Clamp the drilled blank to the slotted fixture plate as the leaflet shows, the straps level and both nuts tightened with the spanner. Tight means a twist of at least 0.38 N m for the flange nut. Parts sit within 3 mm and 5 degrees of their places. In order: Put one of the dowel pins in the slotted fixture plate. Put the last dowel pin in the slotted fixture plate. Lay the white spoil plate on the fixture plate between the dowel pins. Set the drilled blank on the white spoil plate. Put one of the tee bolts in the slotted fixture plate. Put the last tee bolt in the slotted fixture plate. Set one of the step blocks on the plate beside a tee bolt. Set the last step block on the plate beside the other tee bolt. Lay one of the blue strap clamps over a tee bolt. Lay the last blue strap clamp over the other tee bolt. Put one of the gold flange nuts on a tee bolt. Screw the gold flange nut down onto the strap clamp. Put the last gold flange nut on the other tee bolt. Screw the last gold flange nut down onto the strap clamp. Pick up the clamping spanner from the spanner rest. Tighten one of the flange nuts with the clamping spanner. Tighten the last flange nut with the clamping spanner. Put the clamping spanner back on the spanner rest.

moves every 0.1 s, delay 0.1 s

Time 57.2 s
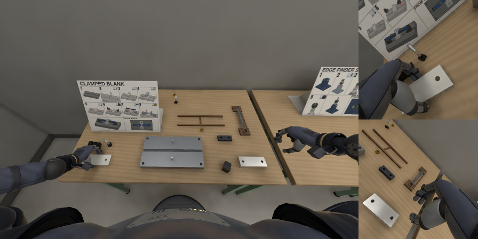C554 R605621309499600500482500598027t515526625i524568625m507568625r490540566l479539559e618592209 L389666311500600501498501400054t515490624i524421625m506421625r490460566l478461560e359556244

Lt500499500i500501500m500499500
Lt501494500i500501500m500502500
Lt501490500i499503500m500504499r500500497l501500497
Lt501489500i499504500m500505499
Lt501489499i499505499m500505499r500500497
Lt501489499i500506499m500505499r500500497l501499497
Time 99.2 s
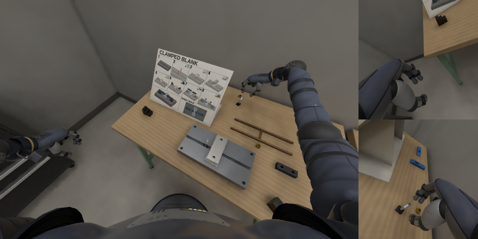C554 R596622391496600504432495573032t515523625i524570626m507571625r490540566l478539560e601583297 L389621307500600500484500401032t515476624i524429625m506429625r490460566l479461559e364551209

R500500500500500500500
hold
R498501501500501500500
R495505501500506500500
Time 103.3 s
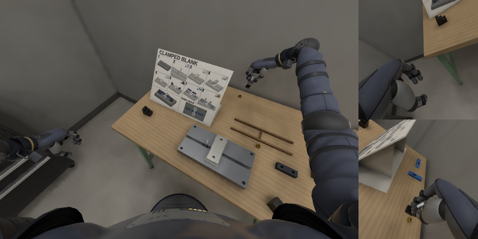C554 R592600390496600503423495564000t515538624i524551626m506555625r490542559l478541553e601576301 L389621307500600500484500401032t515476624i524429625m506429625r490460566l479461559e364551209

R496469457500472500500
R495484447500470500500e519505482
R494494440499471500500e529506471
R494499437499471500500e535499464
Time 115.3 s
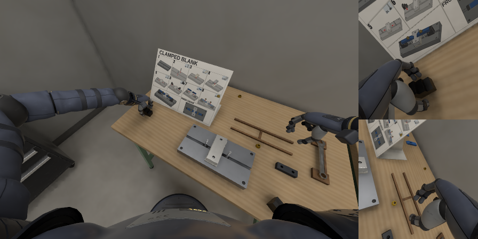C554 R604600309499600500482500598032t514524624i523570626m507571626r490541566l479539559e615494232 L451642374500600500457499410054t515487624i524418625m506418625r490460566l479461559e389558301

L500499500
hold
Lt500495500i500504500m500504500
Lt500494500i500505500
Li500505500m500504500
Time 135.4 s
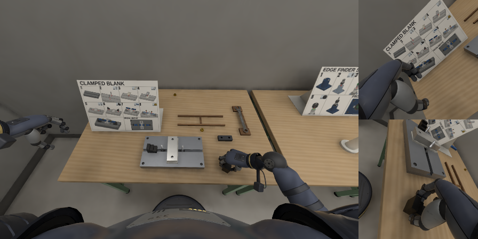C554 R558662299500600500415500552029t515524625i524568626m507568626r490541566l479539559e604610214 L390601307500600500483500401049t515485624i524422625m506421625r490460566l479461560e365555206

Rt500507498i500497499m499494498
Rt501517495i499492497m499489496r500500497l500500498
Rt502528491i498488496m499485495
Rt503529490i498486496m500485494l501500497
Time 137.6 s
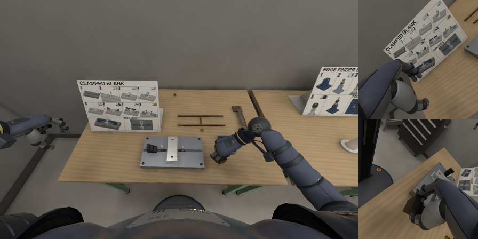C554 R545646305500600500405500469026t516526624i524567625m507567625r490542556l478541551e608610251 L389601307500600500483500401049t515485624i524422625m506421625r490460566l479461560e365555206

R477498511500471500500e481497546
R477498511500471500500e487487549
R478499511500471500500e488480550
R479499511500471500500e485478548
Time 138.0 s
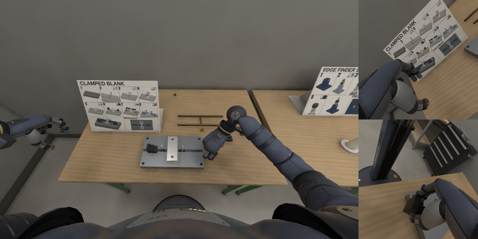C554 R534645311500600500432500427026t516526624i524567625m507567625r490542556l478541551e599606277 L389601307500600500483500401049t515485624i524422625m506421625r490460566l479461560e365555206

R479498511500471501500e481476546
R480499510500471501500e478476543
R479501510500472500500e474477539
R479503510500474500500e471479535
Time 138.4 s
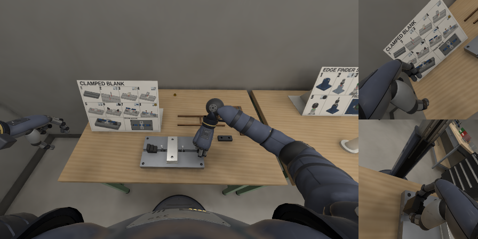C554 R526646315500600499469499405026t516526624i524567625m507567625r490542556l478541551e589596296 L389601307500600500483500401049t515485624i524422625m506421625r490460566l479461560e365555206

R480508510501479500500e471484527
R483511508501484500500e474493517
R490507504500491500500e484499507
R497501501e495500502
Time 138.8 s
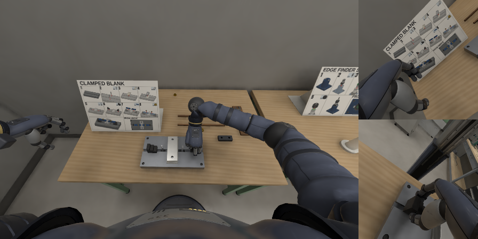C554 R518650319500600500498500400026t516526624i524567625m507567625r490542556l478541551e579592304 L390601307500600500483500401049t515485624i524422625m506421625r490460566l479461560e365555206

Rt502528490m498486495r500501500
hold
R500499499
R500503499500500501500
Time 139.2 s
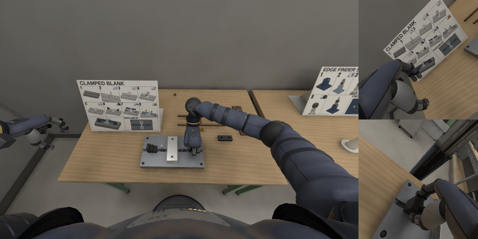C554 R517650320500600500499500400026t516526624i523567625m506567625r490543556l478541551e578592304 L389600307500600500483500401049t515485624i524422625m506421625r490460566l479461560e365555206

R500506499
R500506499
R500504499
hold
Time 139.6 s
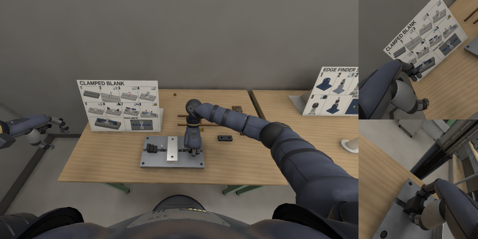C554 R517653319499600500499500400026t516526624i523567625m506567626r490543556l478541551e578593303 L389600307500600500483500401049t515485624i524422625m506421625r490460566l479461560e365555206

hold
R500499500
hold
R500500500t501521494i499489497m500489497
Rt500507498i500496499m500496499
Rt500499500i500501500m500501500
Rt500498500i500502500m500502500
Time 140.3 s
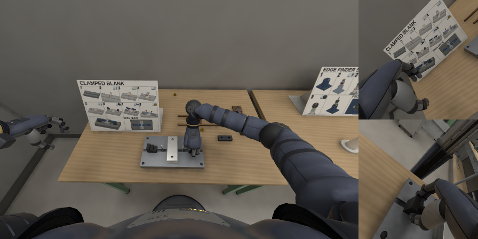C554 R517653319499600500499500400027t516525624i523568625m506567626r490543556l478541551e578593304 L389600307500600500483500401049t515485624i524422625m506421625r490460566l479461560e365555206

Rt500497500i500503500m500503500
Rt500497500i500504500m500504500
Rt500491500i500509500m500509500r500500503l500499504
Rt500493500i500507500r500499504l500499503
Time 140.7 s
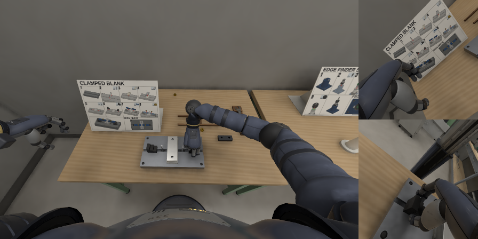C554 R517653319500600500499500400035t516521624i523572626m506571626r490543556l478541551e578593303 L390600307500600500483500401049t515485624i524422625m506421625r490460566l479461560e365555206

Rm500505499r500498507l501498506
Rt500499500r500499504l500500503
R501499500r499501503l500500503
R501490500r500500502l500500502
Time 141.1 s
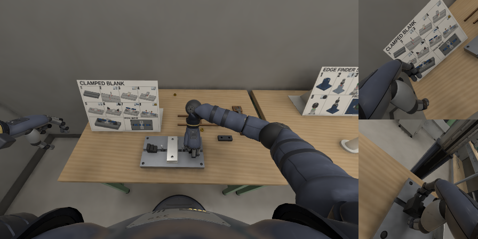C554 R517653319500600500499500400047t515515624i524578626m506578625r490541563l478540556e578593303 L390600307500600500483500401049t515485624i524422625m506421625r490460566l479461560e365555206

R500481500r500500502e504487506
R500479500e505482509
R500483500r500499501l501500501e504486507
R500491499r500499501
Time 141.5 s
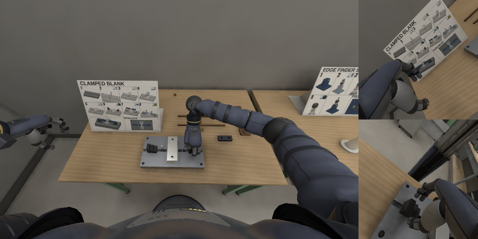C554 R518646319500600500499500400047t515516624i524578626m506578625r490541565l478540558e581588306 L390601307500600500483500401049t515485624i524422625m506421625r490460566l479461560e365555206

R500497500
Rr500500501l500499501
hold
R500497500
R500482500e503490504
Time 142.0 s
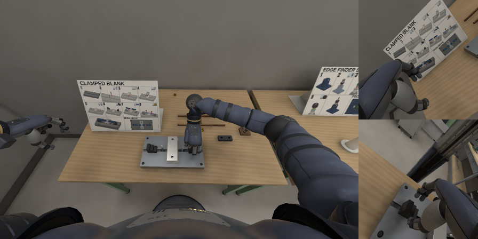C554 R517644319500600500499500400047t515516624i524578626m506578625r490540566l479539560e581588306 L389601307500600500483500401049t515485624i524422625m506421625r490460566l479461560e365555206

R500467500e506477509
R501465500e505476510
R501472499e504480508
R501484499e502488505
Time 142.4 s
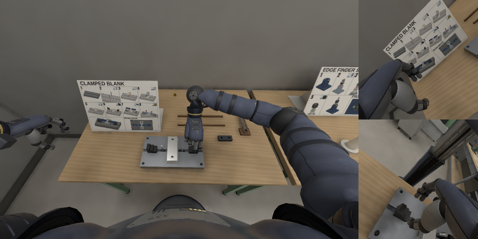C554 R518631319500600500499500400047t515516624i524578626m506578625r490540566l479539560e583579310 L389601307500600500483500401049t515485624i524422625m506421625r490460566l479461560e365555206

R500494500
hold
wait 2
R502499501500501499500
R504499503501503497500
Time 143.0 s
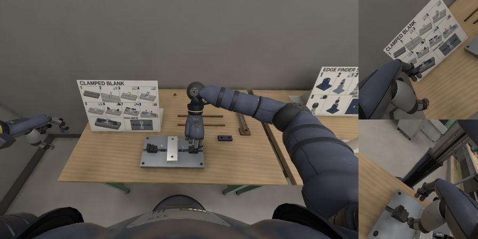C554 R518629319500600500498500400047t515516624i524578626m506578625r490540566l479539560e584577310 L390600307500600500483500401049t515485624i524422625m506421625r490460566l479461560e365555206

R507498505502505495500
R511497506504508493500
R514495508505510491500
R517494510505513489500e508486501
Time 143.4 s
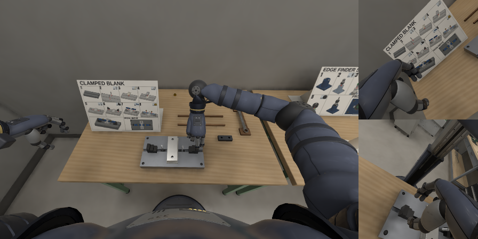C554 R523628322510599504488505401047t515516624i524578626m506578625r490540566l479539560e586575310 L390600307500600500483500401049t515485624i524422625m506421625r490460566l479461560e365555206

R519493511506516487500e509483501
R521491512508518486500e511483500
R524489512509520485500e512483499
R526487513510523484500e512481499
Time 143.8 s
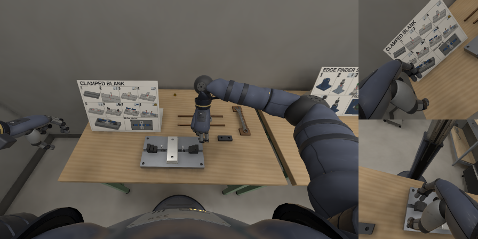C554 R533624327532594509465521409047t515516624i524578626m506578625r490540566l479539560e590568310 L390601307500600500483500401049t515485624i524422625m506421625r490460566l479461560e365555206

R528486513511525483500e514481497
R529485512512527483500e515479496
R530483512513530483500e517477494
R531481511514532484500e515477494
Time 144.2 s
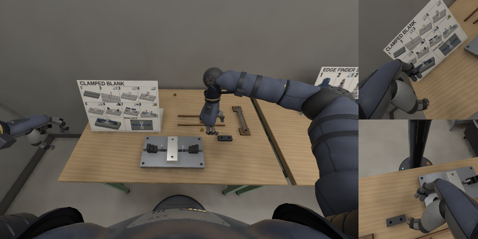C554 R546617333558581506441547435047t515516624i524578626m506578625r490540566l479539560e596559308 L389601307500600500483500401049t515485624i524422625m506421625r490460566l479461560e365555206

R531481510515534484500e516478492
R531480509515536485500e516477491
R530480508516537486500e516477489
R529479508518538487500e518476486
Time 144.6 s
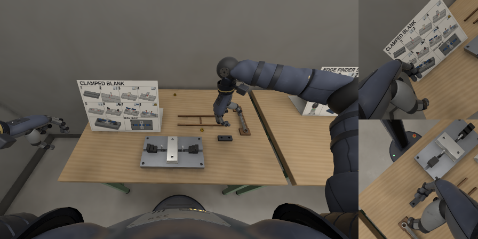C554 R560608336573567487432571483047t515516624i524578626m506578625r490540566l479539560e604549304 L389600307500600500483500401049t515485624i524422625m506421625r490460566l479461560e365555206

R529479507519539489500e517477485
R528480506519540490500e518480483
R527481506519540492500e517480482
R526481506519540493500e517483481
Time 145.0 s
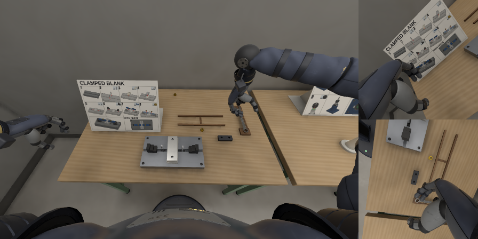C554 R572600338567563462451577541047t515516624i524578626m506578625r490540566l479539560e611540297 L390601307500600500483500401049t515485624i524422625m506421625r490460566l479461560e365555206

R525482505519540495500e516484480
R524483505520539496500e515486480
R523483505520538497500e514488480
R522484506520537499500e513487479
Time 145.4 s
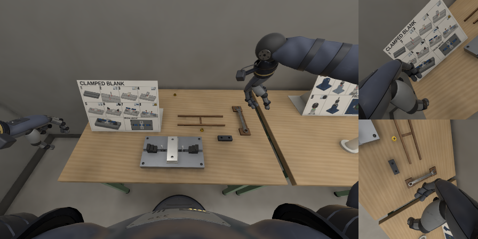C554 R580593339548572449486563576047t515516624i524578626m506578625r490540566l479539560e616535290 L390601307500600500483500401049t515485624i524422625m506421625r490460566l479461560e365555206

R521485506519535500500e513490479
R520486505518534501500e512493480
R520487505518533502500e511494480
R519487505518530503500e510496481
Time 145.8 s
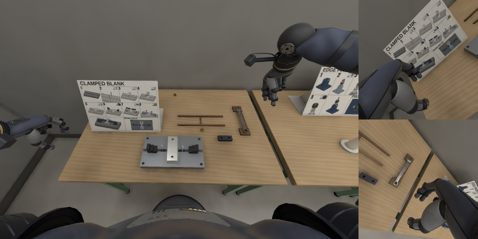C554 R589588342520586453530540587047t515516624i524578626m506578625r490540566l479539560e622531281 L390601307500600500483500401049t515485624i524422625m506421625r490460566l479461560e365555206

R517488504516528504500e509497482
R516489504515526504500e508498484
R514490504514524504500e506499487
R513491503513522504500e506500487
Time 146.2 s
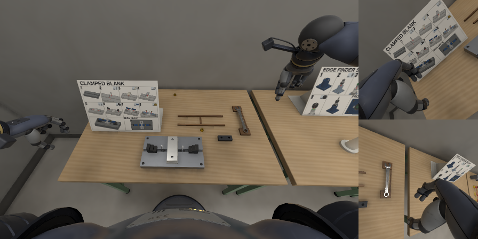C554 R595583344499596472563522575047t515516624i524578626m506578625r490540566l479539560e626529273 L389601307500600500483500401049t515485624i524422625m506421625r490460566l479461560e365555206

R512492503512519504500e505500488
R511493502510516503500e505501489
R509494502508514503500e504502492
R507495501507511503500e502500494
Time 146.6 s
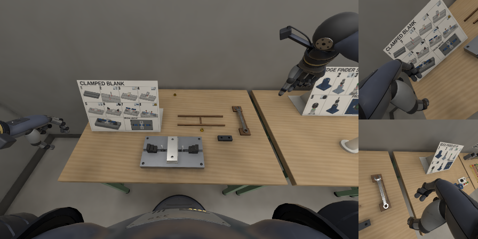C554 R600579346487599492581515556047t515516624i524578626m506578625r490540566l479539560e629530267 L389601307500600500483500401049t515485624i524422625m506421625r490460566l479461560e365555206

R505496501505508502500
R504497501504506501500
R502498500502504501500
hold
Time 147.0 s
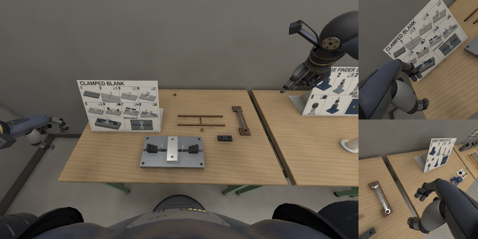C554 R602578347485599499586514550047t515516624i524578626m506578625r490540566l479539560e629530266 L389601307500600500483500401049t515485624i524422625m506421625r490460566l479461560e365555206

R500500500
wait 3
B500500505
B500500513
B500500524
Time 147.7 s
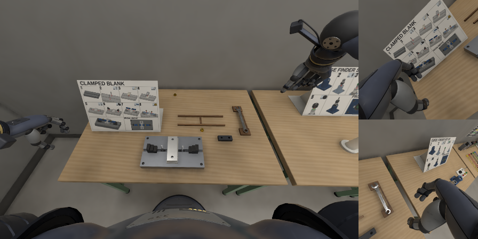C554 R602578347484599499586514549047t515516624i524578626m506578625r490540566l479539560e629530265 L389601307500600500483500401049t515485624i524422625m506421625r490460566l479461560e365555206

R499500501 B500500534
L498500499 B500500543
R498499500 B500500551
R499499500 B500500558
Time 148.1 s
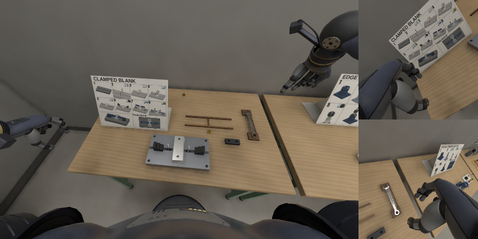C554 R601578347484599499586514549047t515516624i524578626m506578625r490540566l479539560e629530266 L389601307500600500483500401049t515485624i524422625m506421625r490460566l479461560e365555206

L500500499 B500500565
R499500500 B500500570
B500500575
R499500500 B500500578
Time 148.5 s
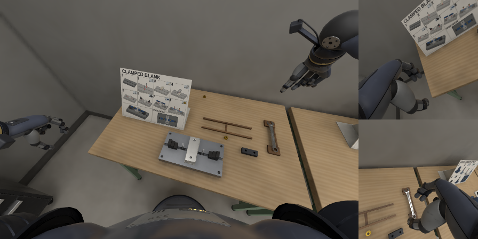C554 R601578347484599499586514549047t515516624i524578626m506578625r490540566l479539560e628530270 L389601307500600500483500401049t515485624i524422625m506421625r490460566l479461560e366555201

B500500581
L499500499 B500500582
B500500582
B500500580
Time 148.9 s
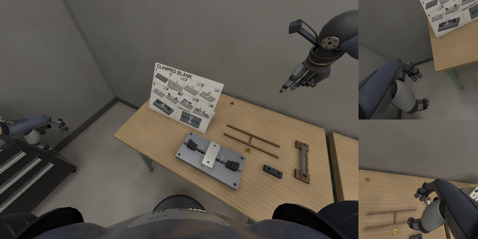C554 R601578347484599499586514549047t515516624i524578626m506578625r490540566l479539560e629530266 L389601306500600500483500401049t515485624i524422625m506421625r490460566l479461560e365555205

B500500578
L501500500 B500500574
B500500569
B500500563
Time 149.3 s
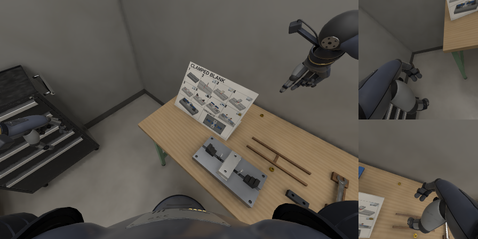C554 R601578347485599499586514549047t515516624i524578626m506578625r490540566l479539560e628530269 L389601306501600500483500401049t515485624i524422625m506421625r490460566l479461560e366555202

B500500556
R501500499 B500500548
B500500540
L501500501 B500500531
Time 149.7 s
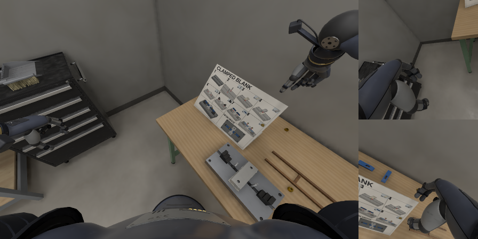C554 R601578347485599499586514549047t515516624i524578626m506578625r490540566l479539560e629530268 L389601306501600500483500401049t515485624i524422625m506421625r490460566l479461560e366555203

B500500521
R502500500 B500500511
R502500499 L501499501 B503500503
B511500500
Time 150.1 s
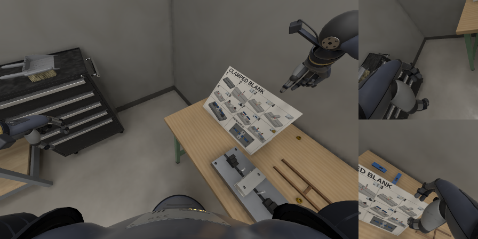C554 R602578347485599499586514549047t515516624i524578626m506578625r490540566l479539560e630530266 L389601307501600500483500401049t515485624i524422625m506421625r490460566l479461560e365555206

B523500499
B536500499
B546500499
B555500500
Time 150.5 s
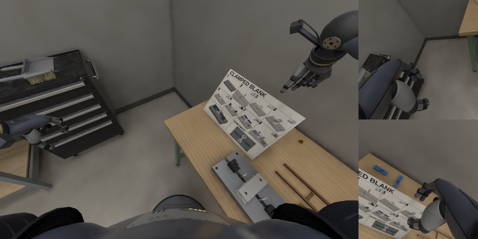C553 R602578347484599500586514549047t515516624i524578626m506578625r490540566l479539560e629530270 L389600307500600501483501401049t515485624i524422625m506421625r490460566l479461560e365555210

B561500500
B564500500
B564500500
B563500500
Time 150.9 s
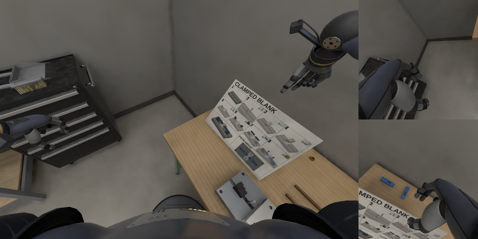C554 R602578347484599499586514549047t515516624i524578626m506578625r490540566l479539560e629530269 L389601307500600500483500401049t515485624i524422625m506421625r490460566l479461560e365555209

B559500500
L500500499 B553500500
B544500500
B533500500
